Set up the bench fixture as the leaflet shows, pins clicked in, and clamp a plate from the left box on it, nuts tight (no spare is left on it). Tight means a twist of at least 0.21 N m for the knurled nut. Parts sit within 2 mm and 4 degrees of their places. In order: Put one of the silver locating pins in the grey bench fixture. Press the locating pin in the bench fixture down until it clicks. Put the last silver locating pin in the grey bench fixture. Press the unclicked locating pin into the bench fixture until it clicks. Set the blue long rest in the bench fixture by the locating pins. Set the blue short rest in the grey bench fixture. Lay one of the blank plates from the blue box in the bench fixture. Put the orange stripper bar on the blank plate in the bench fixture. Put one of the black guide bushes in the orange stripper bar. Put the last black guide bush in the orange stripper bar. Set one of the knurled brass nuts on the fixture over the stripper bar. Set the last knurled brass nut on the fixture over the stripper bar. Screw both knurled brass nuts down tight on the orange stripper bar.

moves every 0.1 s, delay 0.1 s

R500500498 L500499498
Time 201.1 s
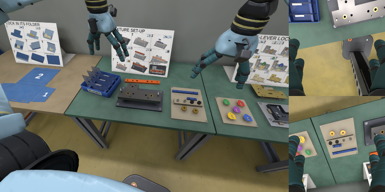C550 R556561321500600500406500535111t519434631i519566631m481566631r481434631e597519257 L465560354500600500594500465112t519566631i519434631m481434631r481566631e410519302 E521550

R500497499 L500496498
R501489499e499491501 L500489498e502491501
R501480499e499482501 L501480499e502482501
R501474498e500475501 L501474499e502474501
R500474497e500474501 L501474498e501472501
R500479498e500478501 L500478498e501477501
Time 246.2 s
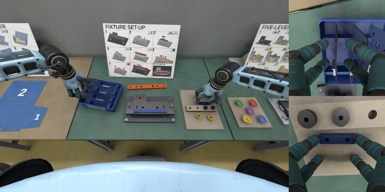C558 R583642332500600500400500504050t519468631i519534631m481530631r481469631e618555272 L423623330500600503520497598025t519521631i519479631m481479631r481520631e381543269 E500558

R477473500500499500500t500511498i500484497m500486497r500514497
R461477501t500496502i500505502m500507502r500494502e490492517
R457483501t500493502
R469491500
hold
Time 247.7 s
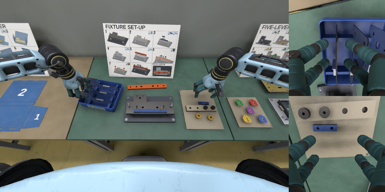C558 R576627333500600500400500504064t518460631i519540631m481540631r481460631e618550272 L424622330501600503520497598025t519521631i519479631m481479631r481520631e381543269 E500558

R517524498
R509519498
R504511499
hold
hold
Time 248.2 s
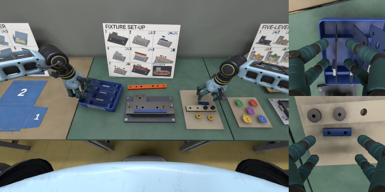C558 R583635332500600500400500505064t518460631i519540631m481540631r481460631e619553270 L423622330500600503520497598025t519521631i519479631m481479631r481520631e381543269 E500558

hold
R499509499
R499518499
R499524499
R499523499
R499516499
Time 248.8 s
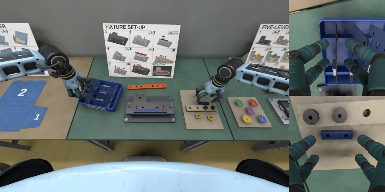C558 R583640333500600500400500504064t518460631i519540631m481540631r481460631e618554272 L423622330500600503520497598025t519521631i519479631m481479631r481520631e381543269 E500558

hold
R500502499
hold
hold
Rt500510500i500490500m500490500r500510500
Rt500504500i500494500m500494500r500506500
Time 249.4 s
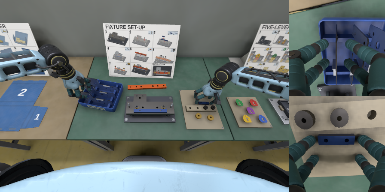C558 R583644333500600500400500505064t518460631i519540631m481540631r481460631e618556273 L424622330500600503520497598025t519521631i519479631m481479631r481520631e381543269 E500558

Rt500509499i500486498m500486498r500514498
Rt500513497i500479495m500479495r500521495
Rt500514498i500479496
Rt500516497i500477495m500484496r500516496
Ri500478495m500492498r500508498
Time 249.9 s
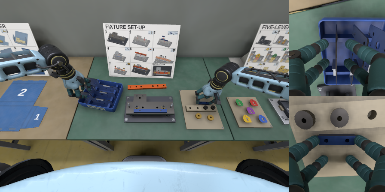C558 R583644333500600500400500505050t518467631i519533631m481520628r481480628e618556272 L423622330500600503520497598025t519521631i519479631m481479631r481520631e381543269 E500558

Rt500513498i500481497m500500501r500500501
Rt500510499i500486498m500507503r500493503
Rt500507499i500489498m500510503r500490503
R500498499t500505500i500492500m500511503r500489503e499496502
R499490499t500504500i500493500m500509502r500491502
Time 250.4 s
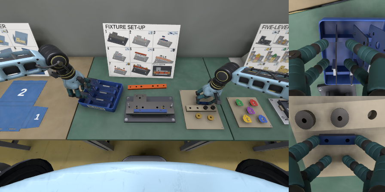C558 R583644333500600500400500505050t518467631i519534631m481517628r481483628e618555272 L423622330500600503520497598025t519521631i519479631m481479631r481520631e381543269 E500558

R497480499
R489474500t500508499i500487498m500498499r500502499
R477473500t500511498i500483497m500492498r500508498
R461476501t500513498i500480496m500489497r500511497
R447480501t500512498i500481496m500492498r500508498
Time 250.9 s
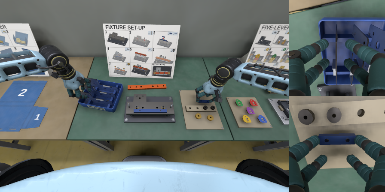C558 R581638332500600500400500505051t518467631i519534631m481525630r481475630e618553272 L423623330500600503520497598025t519521631i519479631m481479631r481520631e381543269 E500558

R438483501500499500500t500509499i500484497m500499500r500501500e478496531
R434484502t500507499i500487498m500505501r500495501e473493535
R433484501t500505500i500490499m500508502r500492502
R433484501500499501500t500504500i500492499m500508502r500492502
R433484501i500493499m500507501r500493501
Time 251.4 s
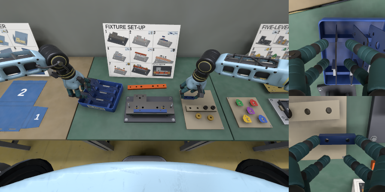C558 R559630333501600500400501504051t518467631i519534631m481519629r481481629e609550284 L424622330500600503520497598025t519521631i519479631m481479631r481520631e381543269 E500558

R433484501500498501500t500507499i500490498m500501500r500499500
R433484501t500510498i500485497m500495499r500505499e456496530
R433484501t500513497i500481496m500490497r500510497e451495529
R432484501500499501500i500480496m500490498r500510498
R433484501t500511498i500482497m500496499r500504499
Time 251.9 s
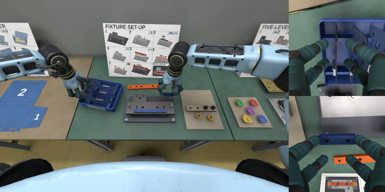C558 R528623334501600500400501502050t518467631i519534631m481521629r481478629e592549297 L424622330500600503520497598025t519521631i519479631m481479631r481520631e381543269 E500558

R436485501t500508499i500486498m500503501r500497501
R440488501501499501500t500506500i500489499m500507502r500493502
R449497501t500505500i500491499m500508502r500492502e452501510
R459508500t500504500i500492499m500507502r500493502
R474518500501499501500m500505501r500495501
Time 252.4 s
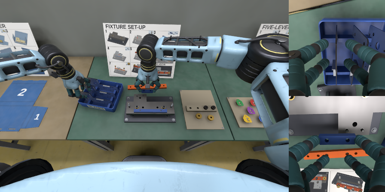C558 R501618335500600500400500501051t518467631i519535631m481522630r481478630e570549305 L424622330500600503520497598025t519521631i519479631m481479631r481520631e382543269 E500558

R486522500t500507499i500489498m500500499r500500499
R495517500t500509499i500486498m500495499r500505499
Rt500511498i500483497m500492498r500508498
R501503499i500482497
Rt500510498i500484497m500497499r500503499
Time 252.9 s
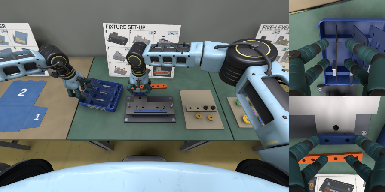C558 R494625335500600500400500500051t518467631i519534631m481523630r481477630e563552305 L424623330501600503520497598025t519521631i519479631m481479631r481520631e382543269 E500558

Rt500507499i500488498m500503501r500497501
Rt500505499i500490498m500506501r500494501
Ri500492499m500507502r500493502
Rt500504499i500493499m500506501r500494501
R502499499t500506499i500489498m500501500r500499500
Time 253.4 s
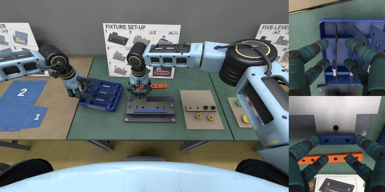C558 R494625335500600501400500500051t518467631i519534631m481523630r481477630e563552305 L424623330501600503520497598025t519521631i519479631m481479631r481520631e382543269 E500558

R503499499t500510499i500484498m500494499r500506499
Rt500513498i500480496m500489497r500511497
Ri500479496m500490497
Rt500511498i500482497m500496499r500504499
Rt500508499i500486498m500504501r500496501
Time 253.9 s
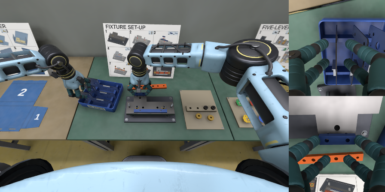C558 R494625335500600501400500500050t518467631i519534631m481517628r481482628e563552305 L424622330501600503520497598025t519521631i519479631m481479631r481520631e382543269 E500558

Rt500506499i500489498m500508502r500493502
Rt500504500i500492499m500509502r500491502
R501501498499500500500i500493499m500508502r500492502
R501502498t500505500i500491499m500504501r500496501
R501504499t500509499i500486498m500497499r500503499
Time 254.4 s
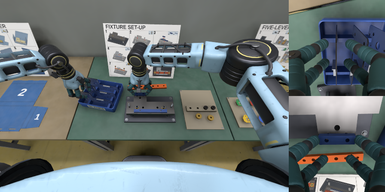C558 R494625335500600500400500500052t518466631i519534631m481525630r481475630e563552305 L424622330501600503520497598025t519521631i519479631m481479631r481520631e382543269 E500558

R501504499t500512498i500482497m500490498r500510498
R501505499t500512497i500481496m500490497r500510497
R501505499t500511498i500483497m500494499r500505499
R501505499t500508499i500486498m500502501r500498501
R501504499t500506499i500489498m500506501r500494501
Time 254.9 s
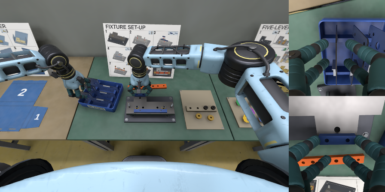C558 R494627335500600500400500500050t518467631i519534631m481517628r481483628e563554305 L424623330501600503520497598025t519521631i519479631m481479631r481520631e382543269 E500558

Rt500505500i500491499m500508502r500492502
Rt500504499i500492499m500507501r500493501
hold
Rt500508499i500488498m500498500r500502500
Rt500511499i500483497m500493499r500507499
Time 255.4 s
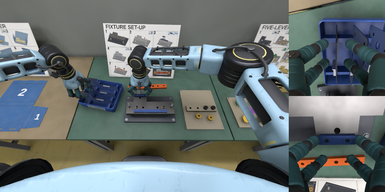C558 R494628335500600500400500500051t518466631i519534631m481525630r481475630e563554305 L424623330501600503520497598025t519521631i519479631m481479631r481520631e382543269 E500558

Rt500510498i500485497m500492498r500508498 Lt500495500i500505500m500505500r500495500
Rt500503500i500495500m500500499r500500499
Rt500498500i500501500m500506501r500494501 Lt500495500r500495500
Rt500496500i500503500m500510501r500490501 Lt500495500i500505500m500505500r500495500
Rt500494500i500505500m500510501r500490501 Lt500495500i500505500m500505500r500495500
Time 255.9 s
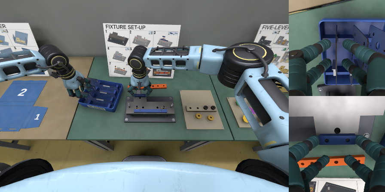C558 R494628335500600500400500500052t518466631i519535631m481522629r481478629e563554305 L424623330501600503520497598016t519516631i519483631m481483631r481516631e382543269 E500558

Rt500487500i500512500m500518501r500482501 Lt500495500i500505500m500505500r500495500
Rt500492500i500509500m500516501r500484501 Lt500495500i500505500m500505500r500495500
Rt500496500i500504500 Lt500495500i500505500m500505500r500495500
Rm500506500 Lt500494500i500505500m500505500r500495500
Li500505500m500505500r500495500
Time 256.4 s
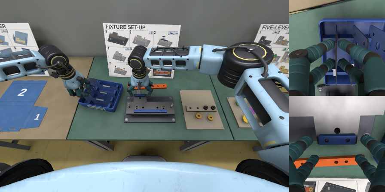C558 R494628335500600500400500500073t518455631i519545631m481541631r481459631e563554305 L424622330501600503520497598002t519508631i519490631m481490631r481509631e382543269 E500558

Lt500498499i500502499m500502499r500498499
Rm500501500r500499500 Lt500489494i500517491m500517491r500484491
Lt500479486i500531479m500531479r500470479
Lt500473481i500538469m500538469r500463469
Li500537470m500537470r500464471
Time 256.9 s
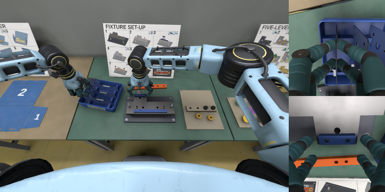C558 R494628335500600500400500500072t518456631i519544631m481544631r481456631e563554305 L424623330501600503520497598000t519505630i519493630m481493630r481505630e382543269 E500558

Lt500475483
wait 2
R501498499501499500500
R502494499502494501500
R503488498503487503500 L501497499
R504483498506478505500 L501488499
R506481498508472507500 L501476499
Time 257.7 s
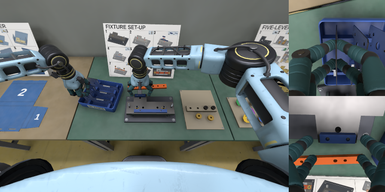C558 R495628335499600501400499497072t518456631i519544631m481544631r481456631e564553305 L424623330501600503520497598000t519504630i519493630m481494630r481505630e382543269 E500558

R506480498510467507500e526488497 L501467499
R506479497511466507500 L502461499
R506478497512465506500 L502462498
R506479498513466505500 L503463499499499500500
R506479498515466504500 L511471500495494501500
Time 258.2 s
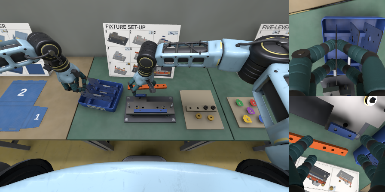C558 R496619335486598512413494451072t518456631i519544632m481544631r481456631e575549304 L424610330500600503520497598000t519504630i519493630m481494630r481505630e381540266 E500558

R506479498516466503500 L522479501491488501500
R506479498516467502500 L536486502485480501500
R507480498517467502500e523491490 L546488502480475501500e536484545
R507480498518468501500 L551489502478471499500e541487546
R507479498519468500500 L553489502477470497500
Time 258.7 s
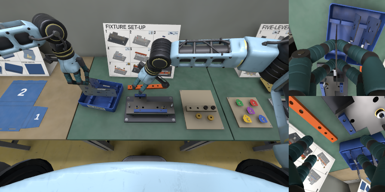C558 R498610335473593524447506415072t518456631i519544632m481544631r481456631e586546300 L433602330500599489501511599000t519504630i519493630m481494630r481505630e388535276 E500558

R506479498520469499500 L552489502477469495500
R505479497521469499500 L552489502478469493500
R505480497522470498500 L551489502479469491500
R506480498522470498500 L551490501480469489500
R506482498523471497500 L550490501481469487500
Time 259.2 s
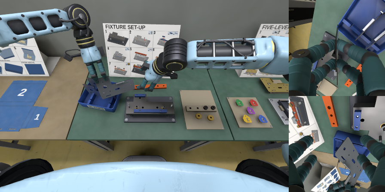C558 R499602334461586533486530406072t518456631i519544632m481544631r481456631e595543295 L453598331515591462465541584000t519504630i519493630m481494630r481505630e402535290 E500558

R505484498524472496500 L548491500482470485500t500476484i500537470r500465472
R505489497525473495500 L539494500486475486500
R505493498526474494500e514498488 L529498500490481489500
R505498498526476494500 L517500500494488493500
R505501498526477494500
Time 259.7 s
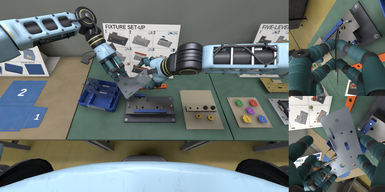C558 R502595334448574544528563427072t518456631i519544632m481544631r481456631e602542289 L474594332549574454446568550000t519504630i519493630m481494630r481505630e405540294 E500558

R504502498522481495500
R503502497517486496500
R501501498510492498500
hold
R500500499
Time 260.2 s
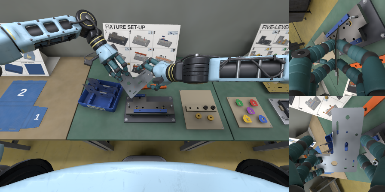C558 R503595334441564550548577458072t518456631i519544632m481544631r481456631e607543286 L476594332554571454445570545000t519504630i519493630m481494630r481505630e405541294 E500558

hold
hold
L500499499500500499500
hold
R499499499
hold
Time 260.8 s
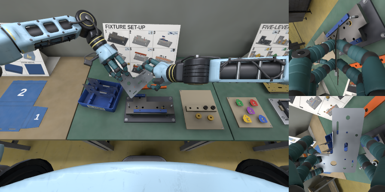C558 R503595334441563550548578459072t518456631i519544632m481544631r481456631e607543285 L476594332554571454446571545000t519504630i519493630m481494630r481505630e405542294 E500558

hold
hold
Rt500509500i500509500m500508500r500508500
Rt500516500r500515500
Ri500509500m500508500
Ri500508499m500507500
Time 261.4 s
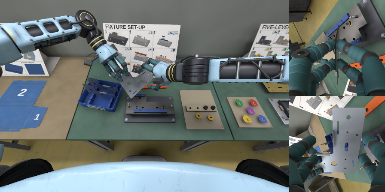C558 R503595334441563550548578459071t518460631i519548632m481547631r481459631e607543286 L476594332554571454446571545000t519504630i519493630m481494630r481505630e405542294 E500558

Ri500507499m500506500
Rm500506500r500502500 Lt500477485i500538469m500537470
Ri500503500m500505500
Rm500503500
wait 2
R495507503501499503500
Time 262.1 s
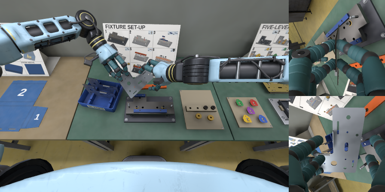C558 R503595334441563550548578459071t518471631i519559631m481559631r481471631e607543286 L476594332554571454446571545000t519504630i519493630m481494630r481505630e405542294 E500558

R491515507502499505500
R487521510502499506500
R486520511
R486515509
R488509507501500501500
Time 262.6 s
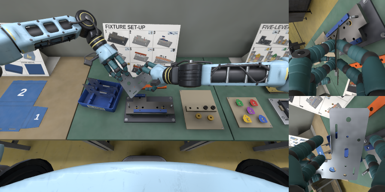C558 R499601337437559550544581461071t518471631i519559631m481559631r481471631e605549288 L476594332554571454446571545000t519504630i519493630m481494630r481505630e405542294 E500558

R492504504
hold
hold
hold
Rt500509500i500495500m500496500r500508500
Rt500516501r500509501
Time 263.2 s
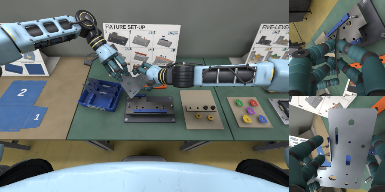C558 R496603340436558551544581462071t518471631i519559631m481559631r481471631e602551291 L476594332554571454446571545000t519504630i519493630m481494630r481505630e405542294 E500558

Rt500516500m500495500r500509501
Rt500514499i500495500m500494500r500509500
Rt500519496i500493500m500493500r500510499
Rt500519495i500490501m500491501r500511499
Ri500487502m500487502r500511499
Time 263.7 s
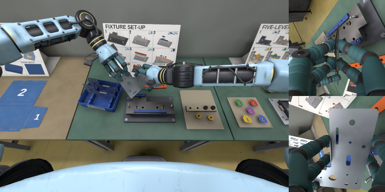C558 R496603340436558551544581462057t518485633i519558630m481558630r481483632e602551291 L476594332554571454446571545000t519504630i519493630m481494630r481505630e405542294 E500558

Ri500483503m500483503r500511498
Rr500512497
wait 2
L500499498501500500500t500488494i500522487m500521487r500480488
Rm500494502 Lt500499500i500499500m500500499r500499500
Rm500490503 Lt500502500i500498500m500498500r500502500
Rm500486503 Lt500504500i500496500m500496500r500504500
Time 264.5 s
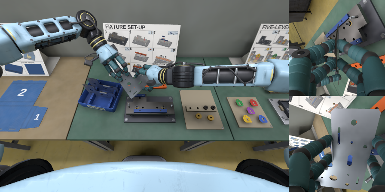C558 R496603340436558551544582462056t518488634i519560629m481560630r481486633e602551291 L477595332554571454445571545000t519505630i519492631m481493630r481506631e405542294 E500558

Ri500481503m500483503r500510497 Lt500511499i500491499m500490500r500510499
Rr500509497 Lt500515500i500488500m500488500r500514499
L500499499t500514500i500491501r500512500
Lt500506501m500495501r500506501
Lt500500501r500501501
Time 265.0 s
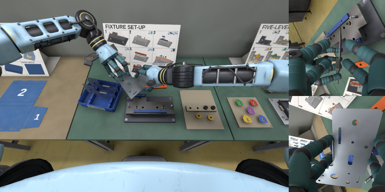C558 R496604340436558551544581462056t518489633i519561629m481561630r481487633e602551291 L476594332554571455446571545023t519520630i519481631m481482630r481520630e405542294 E500558

hold
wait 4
L497496501
L492490505
R502502497 L488483509
R505507494 L485480511
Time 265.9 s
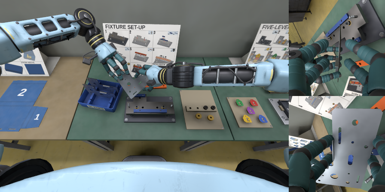C558 R496603340436558551544581462056t518489633i519561629m481561630r481487633e602551291 L475593333554571455446571545025t519521631i519480631m481480631r481521631e405541294 E500558

R508508491497504498500 L484482508503502500500
R509506489494509494500 L483488500507505502500
R509504486489515490500 L478496492513509503500e486488488
R510506484485520487500 L472505484519514505500
R511510481481523486500 L465511480523518507500
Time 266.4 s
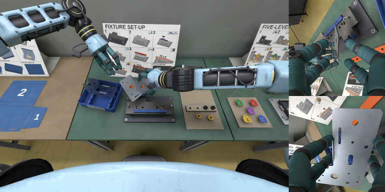C558 R499606336446566552544575451056t518489633i519561629m481561630r481487633e601551290 L467588334550576458447565555025t519521631i519480631m481480631r481521631e403538292 E500558

R512512480479524486500 L462514478525521508500
R513513480478525487500 L461514478524522509500
R513513481477525488500 L462515478523523511500
R514513482476525490500 L462515478522524512500
R514513482475525492500 L462515478521525513500
